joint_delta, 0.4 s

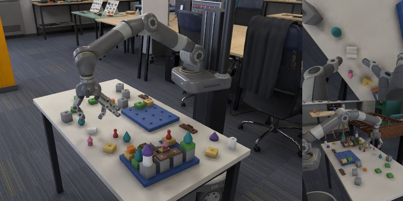R joints -12 53 18 59 -39 83 -162, 722 252 91, -1 0 -100, -97 23 1, 58, tips 0 -42 176, 30 125 157, 0 39 178, -30 124 157. Torso joints 630. Base. Camera 854 1399 684, -32 -85 -42, -94 35 0

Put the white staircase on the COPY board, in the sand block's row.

R501516500506505469517501t500500500i500500500m500500500r500500500 B500500500
